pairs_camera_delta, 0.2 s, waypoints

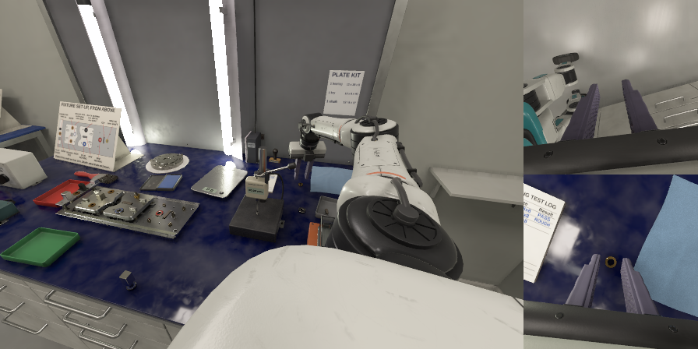R 167 5 907, -1 68 73, 100 -2 4, 33. L -348 386 -8, 0 85 53, -92 -21 33, 35. Base. Head -69 32. Camera 529, 0 -85 -52

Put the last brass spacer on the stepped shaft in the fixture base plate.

R: position x=+2 y=+17 z=+16 rotation rx=+0.2 ry=-0.2 rz=-0.1 grip=-4 | L: position x=+0 y=+0 z=+0 rotation rx=-0.2 ry=-0.4 rz=-0.3 | base forward=+0 left=+0 turn_left=+0.0 | head pan=+0.2 tilt=+0.1
